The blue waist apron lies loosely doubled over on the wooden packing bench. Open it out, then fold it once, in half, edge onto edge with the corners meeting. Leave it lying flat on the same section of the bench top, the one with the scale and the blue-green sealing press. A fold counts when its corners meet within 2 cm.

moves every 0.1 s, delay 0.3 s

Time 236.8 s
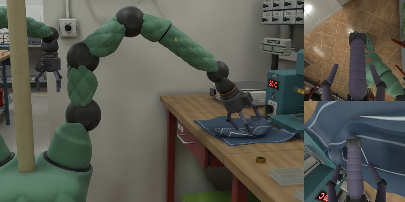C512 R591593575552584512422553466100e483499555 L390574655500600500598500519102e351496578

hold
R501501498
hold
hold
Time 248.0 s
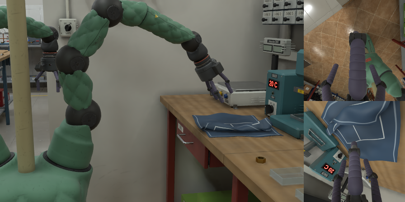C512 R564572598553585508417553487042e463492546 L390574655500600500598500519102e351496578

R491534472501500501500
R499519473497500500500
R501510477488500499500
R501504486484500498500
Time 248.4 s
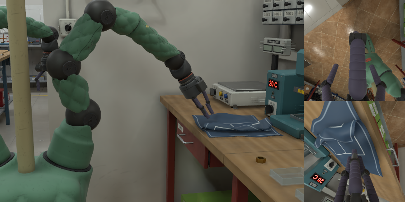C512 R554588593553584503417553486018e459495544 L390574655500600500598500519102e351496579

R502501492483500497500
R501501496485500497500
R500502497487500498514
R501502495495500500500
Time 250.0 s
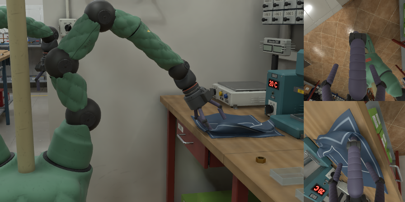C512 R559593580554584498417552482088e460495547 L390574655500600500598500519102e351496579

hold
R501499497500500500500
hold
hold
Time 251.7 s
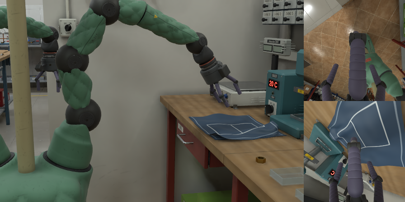C512 R576566588552585508416553485082e468490550 L390574655500600500598500519102e351496578

hold
hold
hold
R500517504500500500496
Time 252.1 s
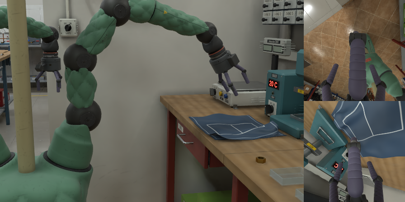C512 R581560593552585510416553484082e471490552 L390574655500600500598500519102e350496578

R501534509500500500492
R501551514
R502555515500499500490
R501557513
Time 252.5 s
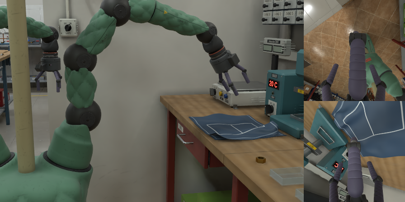C512 R581562594552585510417553485082e473491552 L390574655500600500598500519102e351496578

R501554509
R500539505
hold
R499506500
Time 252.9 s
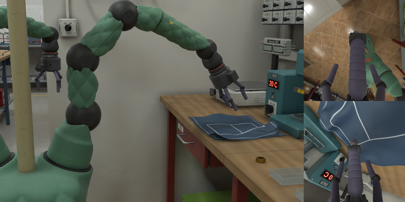C512 R582580599552585510416553484072e479496556 L390574655500600500598500519102e351496578

hold
hold
hold
R499506499
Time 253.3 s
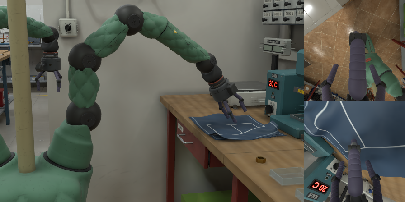C512 R582588600552585510417553484072e481498557 L390574655500600500598500519102e350496578

R499512500
R498512504
R498507510
R497501515
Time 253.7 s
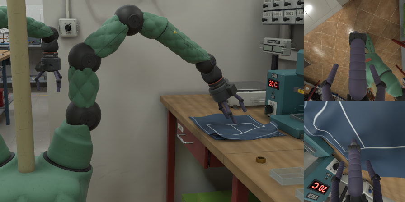C512 R582590600552585510417553484072e482498557 L390574655500600500598500519102e350496578

R496499517
R495499518
R495499517
R495499518
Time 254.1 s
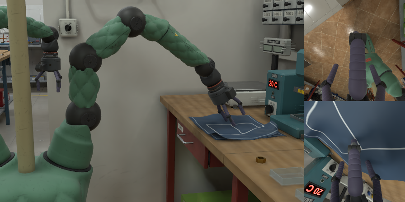C512 R582592604552585510417553484072e483499559 L390574655500600500598500519102e350496578

R496498517
hold
R498498506
hold
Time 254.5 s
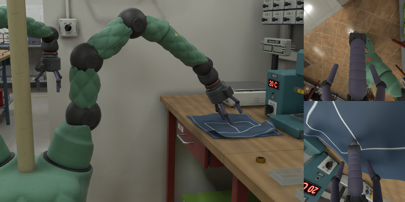C512 R580592610552585510417553484072e484501560 L390574655500600500598500519102e350496578

hold
hold
hold
hold
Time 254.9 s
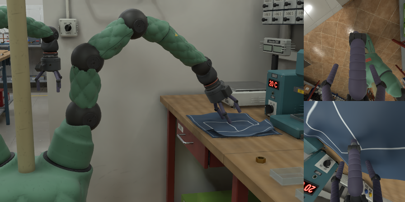C512 R580592612552585510417553484072e484501561 L390574655500600500598500519102e350496578

R499499503
R498499507
R498499510
R497499510
R498499507
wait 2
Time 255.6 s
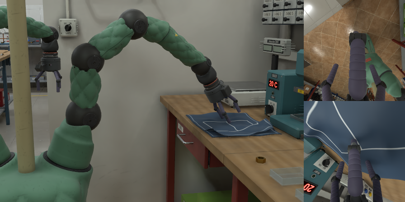C512 R580592614552585510417553484072e485501562 L390574655500600500598500519102e350496578

hold
R501478495501500499503
R504459488501500499511
R510447474
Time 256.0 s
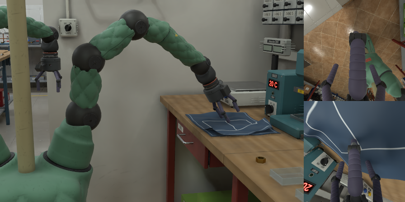C512 R579592616552585510417553484072e485502562 L390574655500600500598500519102e350496578

R515450460500500500519
R520459450
R523464445500500500512
R524466443
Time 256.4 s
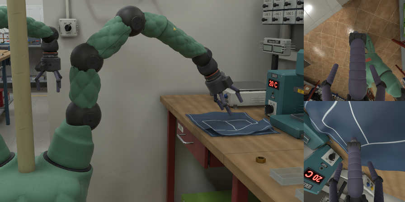C512 R582579609553584510417554484090e481497558 L390574655500600500598500519102e350496578

R523468445
R516476459
hold
hold
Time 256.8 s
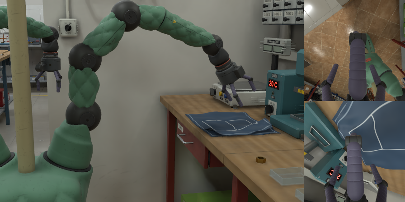C512 R590569592552585511417553484102e479494555 L390574655500600500598500519102e350496578

hold
hold
hold
R512507497500500500464
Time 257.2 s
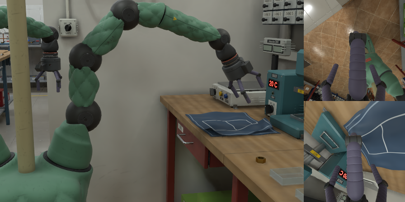C512 R592566587552585510417553484102e479493555 L390574655500600500598500519102e350496578

R524517496500500500460
R534527495500500500460
R536533495500500500460
R530536496500500500460
R523539497500500500460
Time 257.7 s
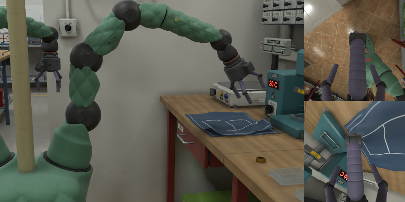C512 R596569586552585510417553484102e485496556 L390574655500600500598500519102e350496578

R514536499500500499460
R507531502500500499460
R501522506500500499465
R497516510
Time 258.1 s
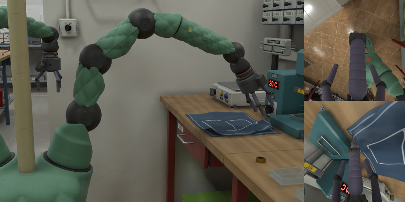C512 R606581585551585510416552484043e495503558 L390574655500600500598500519102e350496578

R496512513
R495510514
R495508515
R495507514
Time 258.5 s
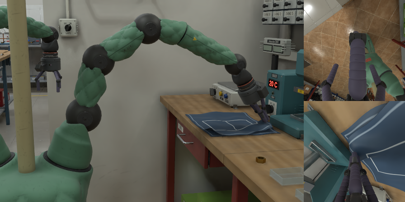C512 R607589588552585510417553484002e497505560 L390574655500600500598500519102e350496578

R496504510
hold
hold
hold
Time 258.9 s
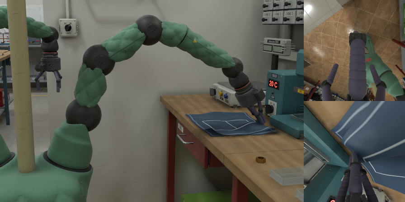C512 R606592593552585510417553484002e497506561 L390574655500600500598500519102e350496578

hold
R500498497
R500495494
R500483487
R499469480
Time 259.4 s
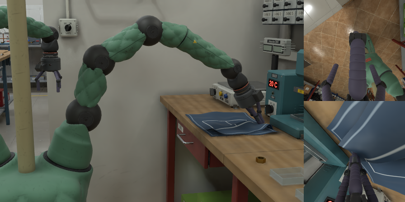C512 R605593594552585510417553484002e497506561 L390574655500600500598500519102e350496578

R496459472
R493458468
R493470475
hold
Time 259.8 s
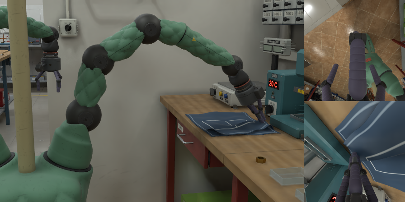C512 R605586589552585510417553484002e495503559 L390574655500600500598500519102e350496578

hold
hold
hold
hold
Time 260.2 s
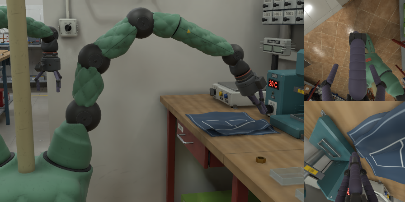C512 R604579583552585510417553484002e491500557 L390574655500600500598500519102e350496578

R511512497
R521526495
R522533495
R514530496
R504519498
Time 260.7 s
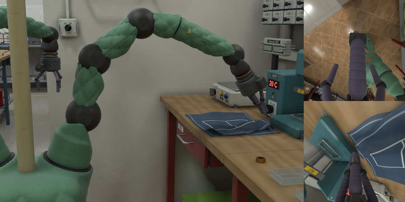C512 R606582582552585510417553484002e494502557 L390574655500600500598500519102e350496578

R497513499
R494510499
R493509500
R494508500
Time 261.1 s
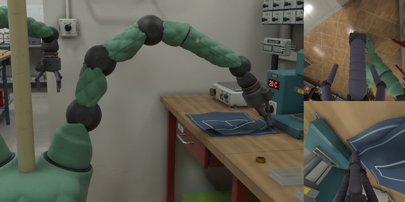C512 R610590582552585510417553484002e498506558 L390574655500600500598500519102e350496578

R495506500
R496504500
hold
hold
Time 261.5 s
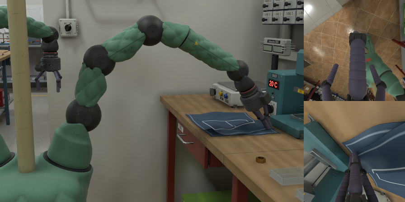C512 R608593582552585510417553484002e498506558 L390574655500600500598500519102e350496578

hold
R499499499
R499498498
R499498495
R500498492
R501498488
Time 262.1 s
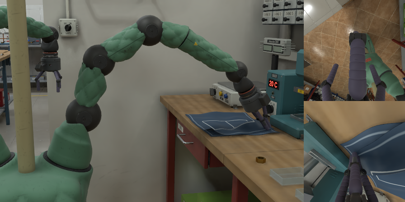C512 R608594582552585510417553484002e498506558 L390574655500600500598500519102e350496578

R502498487
R502498486
R502498487
R501498490
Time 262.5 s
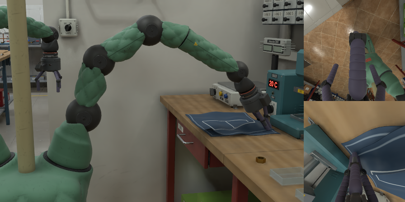C512 R608594579552585510417553484002e498506558 L390574655500600500598500519102e350496578

hold
hold
hold
hold
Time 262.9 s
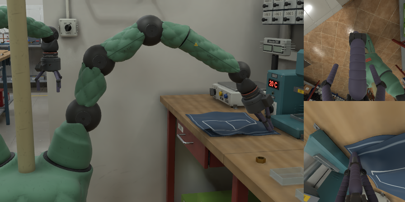C512 R609594576552585510417553484002e498506557 L390574655500600500598500519102e350496578

R500498495
R501498491
R501498488
R502498487
R501498487
R502498486
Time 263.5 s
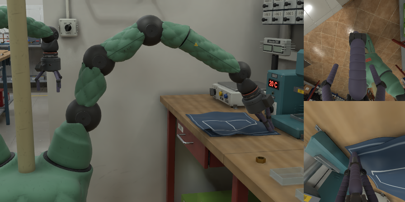C512 R609593575552585510417553484002e498506556 L390574655500600500598500519102e350496578

R502498487
R502498487
R501498487
R501498487
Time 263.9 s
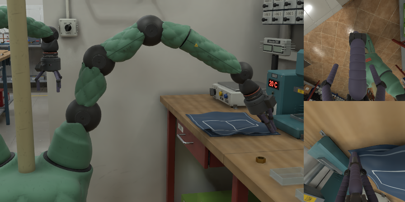C512 R610593571552585510417553484002e499506555 L390574655500600500598500519102e350496578

R500498490
R500498494
hold
hold
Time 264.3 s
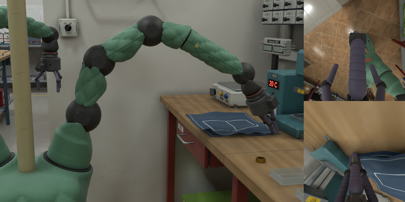C512 R611593567552585510417553484002e499506555 L390574655500600500598500519102e350496578

hold
R495480498500500500510
R489462499501500500525
R477449502
R465449506500500500540
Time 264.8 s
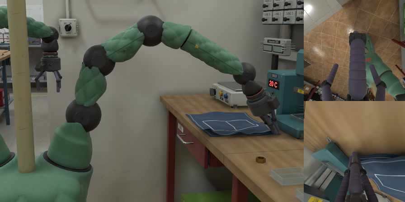C512 R611593566552585510417553484002e499506554 L390574655500600500598500519102e350496578

R455456509500500500540
R450461511500500501540
R448464513500500501540
R450467512500500501540
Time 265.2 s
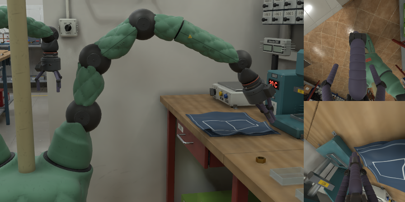C512 R603579567553584510417554484002e487498554 L390574655500600500598500519102e350496578

R463476509500500500540
R479486504500500500540
R492494501500500501533
R498498500500500501500
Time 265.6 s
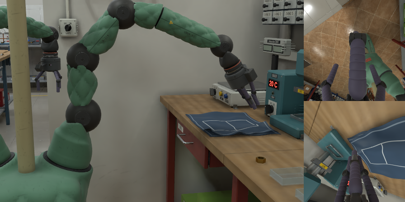C512 R588568572552585510417553484029e471491553 L390574655500600500598500519102e351496578

hold
hold
hold
hold
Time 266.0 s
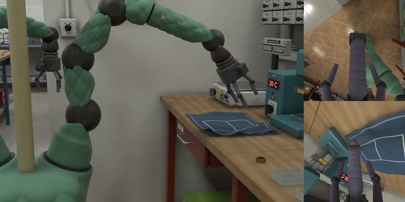C512 R584566572552585510417553484072e470490552 L390574655500600500598500519102e351496579

hold
R484507495500500500480
R469516492500500500461
R455523489
R451526488500500500460
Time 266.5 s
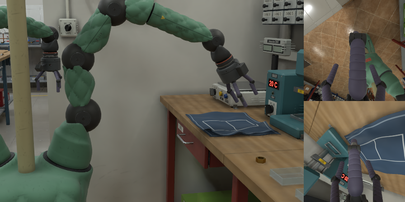C512 R584566573552585510417553484072e469490552 L390574655500600500598500519102e351496578

R451527488500500500460
R452530488500500500460
R455533488500500500461
R459535489
